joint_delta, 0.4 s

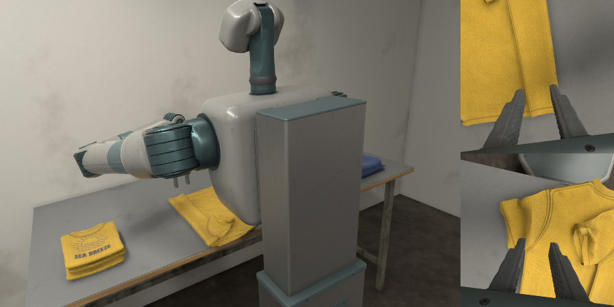R joints 74 35 -88 140 76 -95 101, 377 -120 102, 0 2 -100, -6 100 2, 37. L joints 74 23 -78 101 76 -98 75, 587 67 114, 1 1 -100, 0 100 1, 39. Torso joints 723. Base. Camera -587 432 665, 84 -43 -34, -48 -87 -8

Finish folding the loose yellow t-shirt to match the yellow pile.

R520559518450529508425502 L489522500640518482631500 T498
